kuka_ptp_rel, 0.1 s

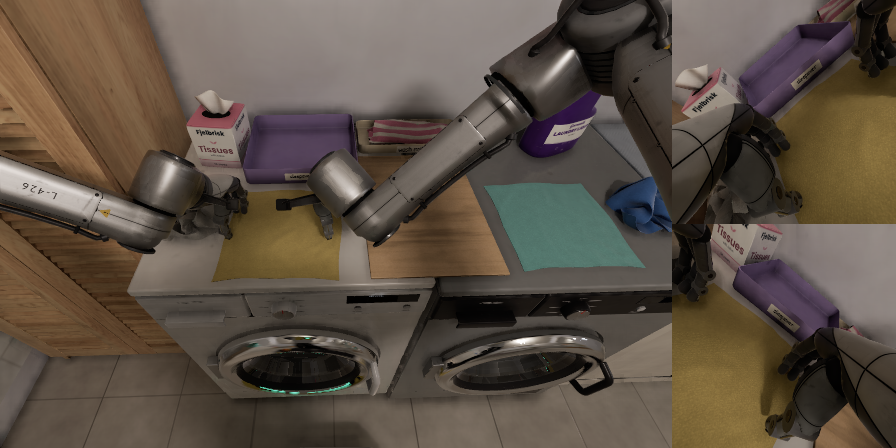R joints 102 31 -120 117 39 -59 127, 592 23 38, 0 0 -100, 100 10 0, 55, tips 13 15 134, 25 86 136, 6 87 135, -12 87 131. L joints 91 66 -123 126 23 -48 109, 592 216 38, 0 0 -100, -99 10 0, 55, tips 13 -16 134, 25 -86 135, 6 -87 135, -11 -87 131. Torso joints 708. Base. Head 0 49. Camera 134 2 554, 66 0 -76, 0 -100 0

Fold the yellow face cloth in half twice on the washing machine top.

R: PTP_REL {A1 -0.49, A2 -0.27, A3 -0.04, A4 -0.31, A5 -0.38, A6 -0.13, A7 0.13}
R: GRIP(55.1)
L: PTP_REL {A1 -0.64, A2 -0.21, A3 0.14, A4 -0.30, A5 -0.55, A6 -0.05, A7 0.22}
L: GRIP(55.1)
